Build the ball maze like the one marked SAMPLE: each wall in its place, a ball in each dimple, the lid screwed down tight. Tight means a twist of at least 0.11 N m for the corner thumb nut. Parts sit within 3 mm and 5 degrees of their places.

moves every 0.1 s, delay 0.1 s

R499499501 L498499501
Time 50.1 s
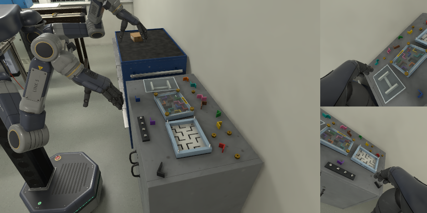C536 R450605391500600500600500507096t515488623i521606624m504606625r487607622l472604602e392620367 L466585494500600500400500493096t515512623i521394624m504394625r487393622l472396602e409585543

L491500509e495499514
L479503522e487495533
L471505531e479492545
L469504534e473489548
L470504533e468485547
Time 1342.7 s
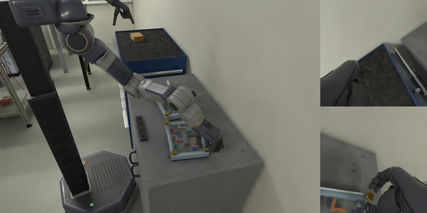C536 R544649381499600500597501474027t515526624i524568625m506568625r490540566l479539559e472619442 L444587576500600500406500467071t515512623i515396624m506456574r491459566l479461560e347559589

Rt500509498i499496499m500496498r500500497l500500498
R500501499t500498500i500501500m500501500r500500501l500500501
Rt500500501i500500501m500499500r499500500l501500500
Rt500494502i501502501m500502502r500500502l500500501
Rt500498501m500501501
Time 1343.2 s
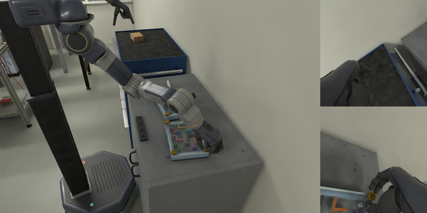C536 R544650381500600500597500474025t515527624i524567625m506567625r490540566l478539559e472619442 L444587576500600500406500467071t515512623i515396624m506456574r491459566l479461560e347559589

Ri500501500
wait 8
R498500500
R498499499
hold
hold
R499500500
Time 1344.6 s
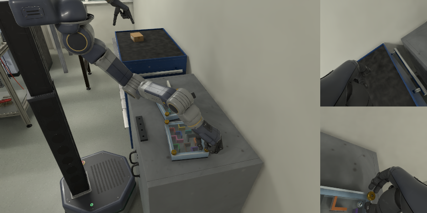C536 R543650381500600500597500474026t515526624i524568625m506567625r490540566l478539559e472619442 L444587576500600500406500467071t515512623i515396624m506456574r491459566l479461560e347559589

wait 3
Rt500501500i500499500m500499500
Rt500505500i500495500m500495500
hold
Rt500505500i500495500m500495500
Rt500504500i500495500m500495500
Rt500504500i500495500m500495500
Rt499500500m500499500
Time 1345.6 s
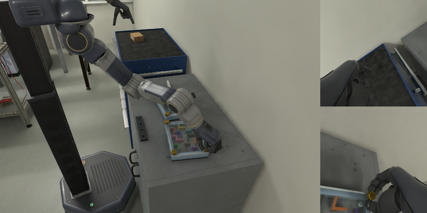C536 R543650381500600500597500474015t515531625i524562626m506562626r490540567l478539559e472619442 L444587576500600500406500467071t515512623i515396624m506456574r491459566l479461560e347559589

Rt501512496i499495498m500494497r500500498l501500499
Rt502524491i498490496m499489494r500500497l501500497
Rt503527489i498488495m499487494r500500497
Rt502521492i498490496m500490495r500500497l501501497
Rr500500497
Rr500500497l501501498
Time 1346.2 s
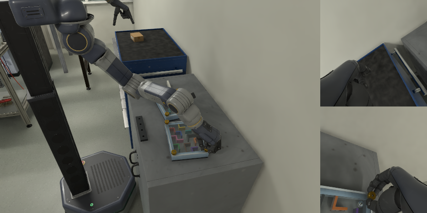C536 R543651381499600500597500474010t515534624i524559625m506560625r490540563l479540556e472620442 L444587576500600500406500467071t515512623i515396624m506456574r491459566l479461560e347559589

Rr499500497l500501498
R500498499 Lr499500500
Rr499500497l500501498
hold
Rr500501498l500501498
Rt502522491
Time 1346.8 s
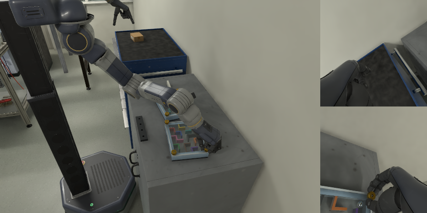C536 R543650381499600500597501474011t516533624i524559625m507560625r490541557l478542552e472619442 L444587576500600500406500467071t515512623i515396624m506456574r490459566l479461560e347559589

Rt502526489i498488495m499488494
Rt502528488i497487495m499487494r500501499l501500499
Rt503529487m499486493
Ri497487495r500501499
Rr500502499
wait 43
R499499500500506499500
R499499500500511499500
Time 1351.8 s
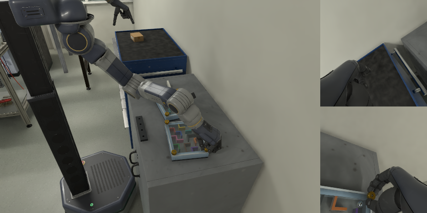C536 R543650381500600500596500471010t516534624i524559625m507560625r490543556l478542551e471620443 L444587576500600500406500467071t515512623i515396624m506456574r490459566l479461560e347559589

R499498500500508500500
Rt503526489i498489496m498488494
R500499499m498487494
hold
Rt504529487i497488495m499486493
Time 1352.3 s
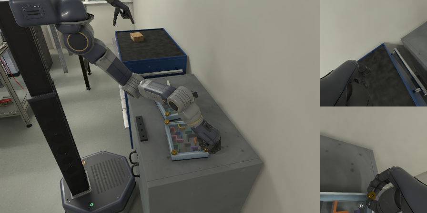C536 R543650381500600500593500464010t514534624i524559625m506560625r490543556l478542551e471620444 L444587576500600500406500467071t515512623i515396624m506456574r490459566l479461560e347559589

hold
hold
Rt505528487m500486494
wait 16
Rt506529487i498487495m500486493
hold
hold
hold
hold
hold
hold
hold
hold
R499499499500506500500
R499499499500511500500
R499499499500508500500
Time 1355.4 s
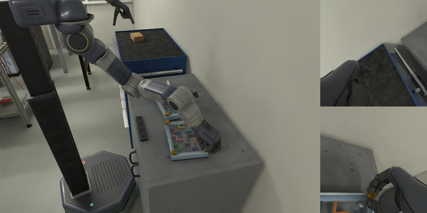C536 R543650381500600500591500459010t514534624i525558625m506560625r490543556l478542551e470620446 L444587576500600500406500467071t515512623i515396624m506456574r490459566l479461560e347559589

hold
Rt508529487
hold
hold
hold
hold
hold
hold
hold
hold
hold
hold
hold
hold
hold
Rt508529487i496486494
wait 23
Rt509529487
hold
hold
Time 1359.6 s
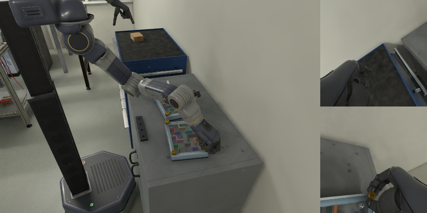C536 R543650381500600500589500455010t515534624i524559625m506560625r490543556l478542551e470620446 L444587576500600500406500467071t515512623i515396624m506456574r490459566l479461560e347559589

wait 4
Rt509530486i496485494m499485492
hold
hold
Rm501486493
Rt508530486
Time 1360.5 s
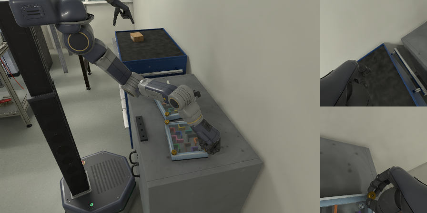C536 R543650381500600500589500455010t516534624i523560625m504559624r490543556l478542551e470620446 L444587576500600500406500467071t515512623i515396624m506456574r490459566l479461560e347559589

hold
Rt507530486
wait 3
R499499500500507500500
R499499500500511500500
R499499500500508500500e501496507
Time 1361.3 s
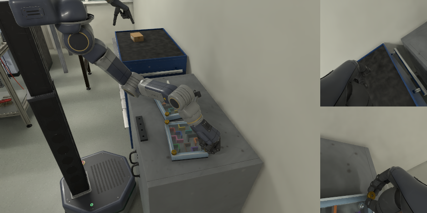C536 R543650381500600500587500450010t516534624i523559625m507559625r490543556l478542551e470619447 L444587576500600500406500467071t515512623i515396624m506456574r490459566l479461560e347559589

hold
Rt506530486
hold
hold
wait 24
R499499500500507500500
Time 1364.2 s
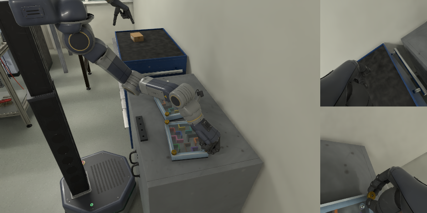C536 R543650381500600500584500446010t516534624i523559625m507560625r490543556l478542551e470619448 L444587576500600500406500467071t515512623i515396624m506456574r490459566l479461560e347558589

R499499500500511500500
R499499500500508500500
hold
hold
hold
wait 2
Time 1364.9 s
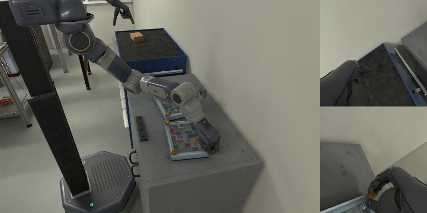C536 R543650381500600500578500438010t515534624i524559625m507560625r490543556l478542551e470618450 L444587576500600500406500467071t515512623i515396624m506456574r490459566l479461560e347558589

hold
hold
hold
hold
hold
hold
hold
hold
hold
hold
hold
hold
hold
hold
Rt509529487i498485494
hold
hold
hold
hold
hold
hold
hold
hold
hold
hold
hold
Rt510529487
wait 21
R500499500500506500500
R500498500500510500500
R500498500500507499500
hold
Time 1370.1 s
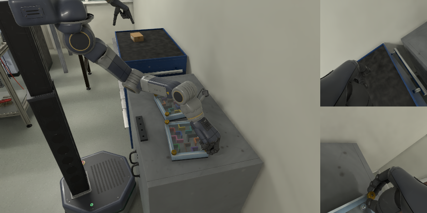C536 R543650381500600500573500431010t515534624i524559625m507560625r490543556l478542551e470618451 L444587576500600500406500467071t515512623i515396624m506456574r490459566l479461560e347558589

R499498499500501500500
hold
hold
hold
hold
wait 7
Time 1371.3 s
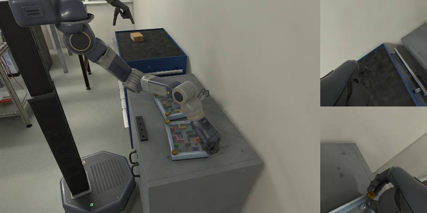C536 R544650381500600500572500431010t515534624i524559625m507559625r490543556l478542551e470618451 L445587576500600500406500467071t515512623i515396624m506456574r490459566l479461560e347558589

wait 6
Rt510530486i497484493
hold
hold
hold
hold
hold
Rt508529487m499488494
hold
hold
hold
hold
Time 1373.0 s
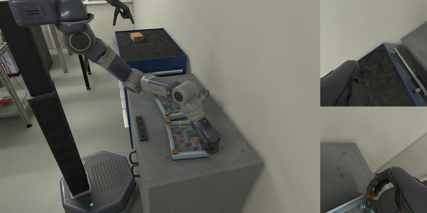C536 R544650381500600500572500431009t517535624i526560625m506558624r490543556l478542551e470618451 L445587576500600500406500467071t515512623i515396624m506456574r490459566l479461560e347558589

Ri495483493
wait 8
Ri494482492m499489495
hold
hold
hold
hold
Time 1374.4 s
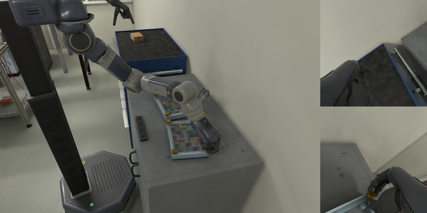C536 R544650381500600500572500431009t519535624i523560625m506559625r490543556l478542551e470618451 L445587576500600500406500467071t515512623i515396624m506456574r490459566l479461560e347558589

Rt500526488
Rt494522490m500487494
Rt493513493i500490496m500490495
hold
Rt494514493
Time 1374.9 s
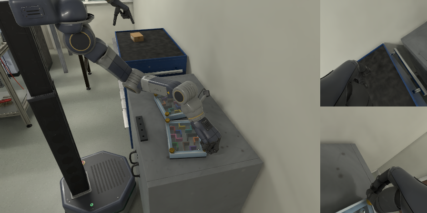C536 R544650380500600500572500430000t526550618i522554623m507552623r490543556l478542551e471617451 L445587576500600500406500467071t515512623i515396624m506456574r490459566l479461560e347558589

Rm498491495
Rt494514493i497488496
Rt494514493i497487495m499491496
Rt494514493
Rt496512494i498488495m500493496r500500501l500500501
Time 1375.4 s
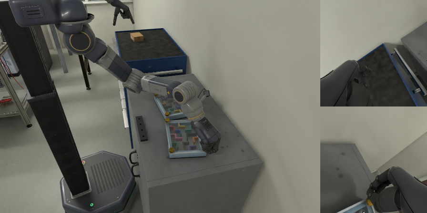C536 R544650381500600500572500430000t525551619i523555624m506550622r490543556l478542551e471617451 L445587576500600500406500467071t515512623i515396624m506456574r490459566l479461560e347558589

Rt493499500i500497498m499502499r500498504l501498502
Rt491483505i501508501m500512502r500497508l500499504
Rt491476506i501512501m501514503r500498505l500498505
Rt491474506m500515503
Rt493475504m499508501r500500502l500500502
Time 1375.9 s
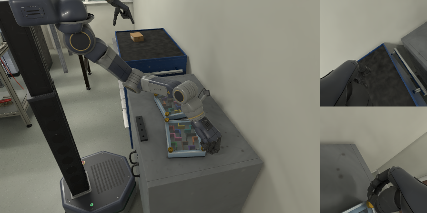C536 R544650381501600500572499430006t518542621i523564625m507562625r490540562l478540555e471617451 L445587576500600500406500467071t515512623i515396624m506456574r490459566l479461560e347558589

Rt494479502l501500502
Rt494486501r500500502
Rt496492500r500500502l500500502
Rt498498500r500500502
Rt502506500l500500501
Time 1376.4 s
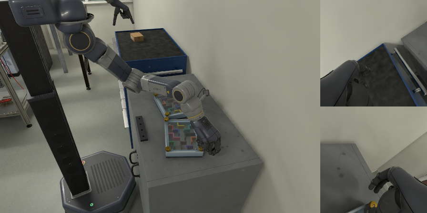C536 R543650381500600500572500430036t512517625i523567625m506568625r490540565l479540558e470617451 L444587576500600500406500467071t515512623i515396624m506456574r490459566l479461560e347558589

Rt503509500l501499501
Rt503510499
Rt502509499
Rt501507499
Rt500506499
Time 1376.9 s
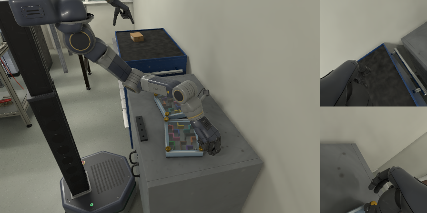C536 R544650381500600500572500431029t516524625i523567625m506568625r490540566l479539560e470617451 L444587576500600500406500467071t515512623i515396624m506456574r490459566l479461560e347558589

Rt499505499
hold
Rt498503499
Rt497502500
hold
hold
Rt496501500
Rt496500500
hold
Rt496500499
hold
Rt496500499
hold
Rt495499500
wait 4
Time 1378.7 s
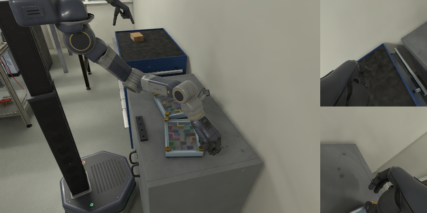C536 R544650381500600500572500430026t515526625i523567625m506568625r490540566l479539560e470617451 L444587576500600500406500467071t515512623i515396624m506456574r490459566l479461560e347558589

hold
Rt495499500
hold
hold
hold
hold
hold
hold
hold
hold
Rt495499500
hold
hold
hold
hold
hold
hold
hold
Rt495499499
hold
hold
hold
hold
Rt496499500
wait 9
Rt497499501
hold
hold
hold
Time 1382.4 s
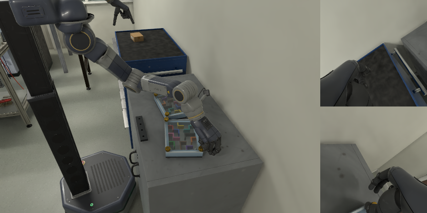C536 R544650381500600500572500430026t515526625i523567625m506568625r490540566l479539560e470617451 L444587576500600500406500467071t515512623i515396624m506456574r490459566l479461560e347558589

hold
hold
Rt497499499
hold
hold
hold
hold
hold
hold
hold
hold
hold
hold
hold
hold
hold
hold
hold
hold
hold
Rt497499501
hold
hold
hold
hold
Rt498499499
hold
hold
hold
Rt497499500
hold
hold
hold
hold
hold
hold
hold
hold
hold
hold
hold
Rt496499500
hold
hold
hold
hold
hold
Rt497500500
hold
hold
hold
hold
hold
hold
hold
hold
Rt497499500
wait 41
Rt497498500
hold
hold
hold
hold
Rt497499499
hold
hold
hold
Rt497500500
Rt497500501
hold
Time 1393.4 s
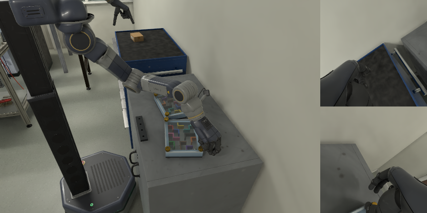C536 R544650381500600500572500430026t515526625i523567625m506568625r490540566l479539560e470617451 L444587576500600500406500467071t515512623i515396624m506456574r490459566l479461560e347558589

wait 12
Rt497499499
hold
hold
R498499499t498490500i500509500m500508500
R497497499t497492500i500505500m500505500
R497493499t498484500i500511500m500511500
R499490499t499491500i500503500m500503500
R500487499t501495500i500505500m500505500
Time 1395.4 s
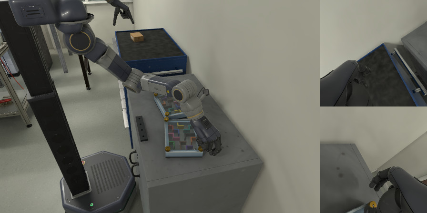C536 R543648381500600500572500430048t513514624i524576626m506577625r490540566l479539560e471617451 L444587576500600500406500467071t515512623i515396624m506456574r490459566l479461560e347558589

R500485500t502502500
R500490500
R499496499
hold
hold
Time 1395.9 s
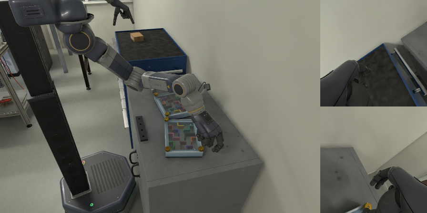C536 R543643381500600500572500431050t515514624i524579626m506580625r490540566l479539560e473616451 L444587576500600500406500467071t515512623i515396624m506456574r490459566l479461560e347558589

hold
hold
R485497500500494500500t501502500i500499500m500499500
R471494500500487500500t501509500i500496500m500496500r500500499l500500499
R465495500500484500500t500502500i500499500m500499500r499500500l500501500e485513497
R464497499500483500500t500511499i500494499m500495499r500500498l500501499e485512495
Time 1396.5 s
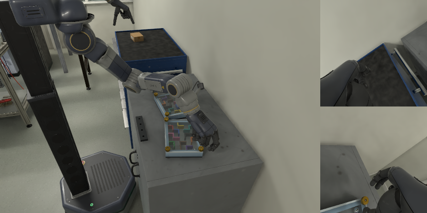C536 R537642381500600500578500437046t515516624i524578626m506578625r490540566l479539559e469618451 L445587576500600500406500467071t515512623i515396624m506456574r490459566l479461560e347558589

R464498499501483500500t500502500i500496500m500497500r500500501l500500501
R464499499501484500500t500504500i500497500r501500500l500499500
R462501498500484501500t501513498i499493499m500493499r500500498l500500498
R462503498500484501500t500500501i500499500m500499500r499500500l501500500
R466506499501485500500t501510498i500494499m500494499r500500499l500500499
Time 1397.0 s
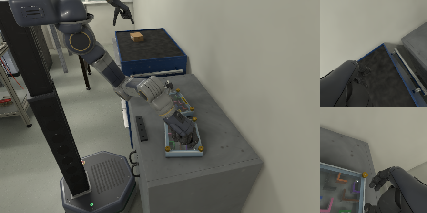C536 R518641381500600499594500465031t515526624i523572625m506573625r490540565l479539559e459626446 L444587576500600500406500467071t515512623i515396624m506456574r490459566l479461560e347559589

R472509499501487500500t499494501i501501501m500500501r500500502l500500502
R483506498501492500500l500500501
R494502499r500500501
hold
hold
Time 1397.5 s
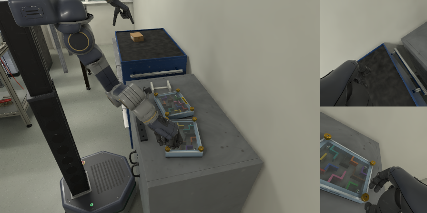C536 R506644381501600500599499483031t515524624i524570626m506570625r490540566l479539560e452630442 L444587576500600500406500467071t515512623i515396624m506456574r490459566l479461560e347558589

hold
hold
R499501499
hold
hold
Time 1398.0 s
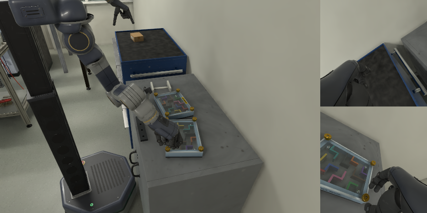C536 R506644381500600500599500483031t515524624i524570626m506570625r490540566l479539560e452630442 L444587576500600500406500467071t515512623i515396624m506456574r490459566l479461560e347559589

hold
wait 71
R499503500
R500507501t500501500i500499500m500499500
R500509500
R499510499e494501502
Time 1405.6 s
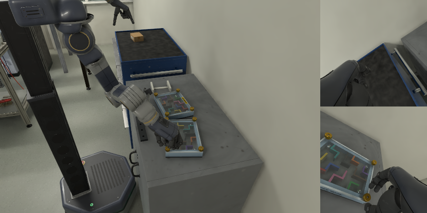C536 R506646381500600500599500483031t515524624i524570626m506570625r490540566l479539560e450630442 L444587576500600500406500467071t515512623i515396624m506456574r490459566l479461560e347559589

R499509499t501505499i500497499m500498499r500500499
R499507500t501500500i500499500m501500500r499500500
R499504500t500504499i500497499m500498499r500500499
R499502499t500507498i499496499m500496499r500500497l500500498
Rt500510498i499495499m500495499l501500497
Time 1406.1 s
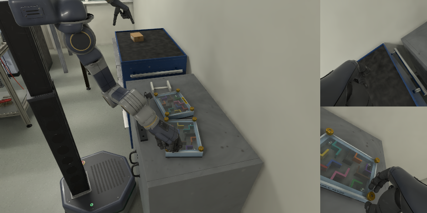C536 R506650381500600500599500483025t515528624i524567625m506568625r490540565l479539559e447631443 L444587576500600500406500467071t515512623i515396624m506456574r490459566l479461560e347558589

Rt501507499r500500497
Rt500493502i501504501m500503501r500500502l500500502
Rt499491502r500500502l500500502
Rt499491502r500500502
Rt500498500r500500501l500500501
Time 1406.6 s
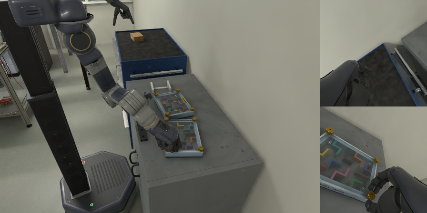C536 R506650381500600500599500483024t515527624i524567625m506567625r490540565l479539559e447631443 L444587576500600500406500467071t515512623i515396624m506456574r490459566l479461560e347558589

Rr500500501
R499500499
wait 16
Rt500504500i500495500m500496500
hold
Rt500504500i500495500m500496500
Rt500504500i500495500m500496500
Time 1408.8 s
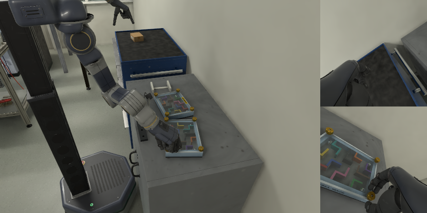C536 R506650381500600500599500483020t515529624i524564625m506565625r490540566l478539560e447631443 L444587576500600500406500467071t515512623i515396624m506456574r490459566l479461560e347558589

Rt500504500i500495500m500496500
Rt500504500i500495500m500496500
Rt500503499i499498499m500499499
Rt501514495i498493497m500494497r500500498l501500498
Rt503525490i497488495m499489495r500500497
Rt503529488i497485494m499487494l501500497
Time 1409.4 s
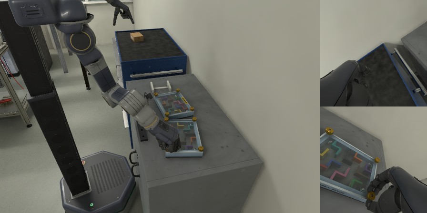C536 R506650381500600500599500483012t515533624i524560625m506561625r490540565l479539559e447631443 L444587576500600500406500467071t515512623i515396624m506456574r490459566l479461560e347558589

Ri497485494m499487494r500500497l501500497
Rr500500497
Rr500500497l500500498
Rt504525489m501489495r500500497l500500498
Rt503519493i498489496m501493497l500500498
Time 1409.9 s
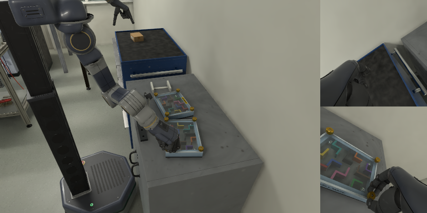C536 R506650381500600500599500483010t514534624i524559625m505559624r490540561l479539555e447631443 L444587576500600500406500467071t515512623i515396624m506456574r490459566l479461560e347558589

Rr500501497l500501498
Rl500501498
hold
R500500500500503500500
R500500499500507500500r499501499l500501499
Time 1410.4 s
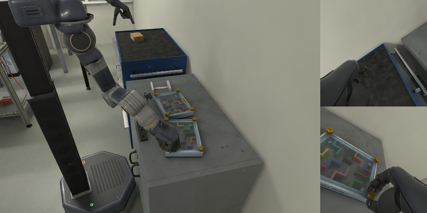C536 R506650381500600500599500483011t515534624i524559625m506560624r490541557l479540552e447631443 L444587576500600500406500467071t515512623i515396624m506456574r490459566l479461560e347558589

R499500499500512500500t503521492i498488496m500492496
R499500499500517500500t503524490i497487495m500490495r500502499l500501499
R500500499500520500500t504525490i497487495m499489495e493498513
R500500499500521500500t504526489i497487495m499488495e499496517
R499500499500519500500t504528488m499487494
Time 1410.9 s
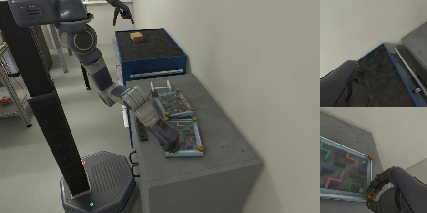C536 R506650382500600500591500459010t514534624i524558625m506560624r490542556l478541551e442631447 L444587576500600500406500467071t515512623i515396624m506456574r490459566l479461560e347558589

R499500498500515500500t505528488i497486495
R499500498500510501500
hold
R499500498500501500500
hold
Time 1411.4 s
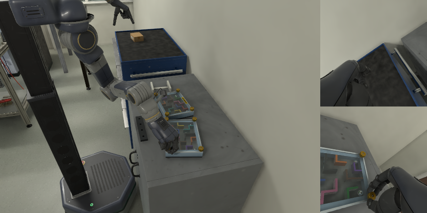C536 R506650382500600500579500439010t513534624i524558625m506560625r490543556l478541551e443629453 L444587576500600500406500467071t515512623i515396624m506456574r490459566l479461560e347559589

hold
hold
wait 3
Rt507528488i497487494
hold
Rt506524490i497489495m500489495
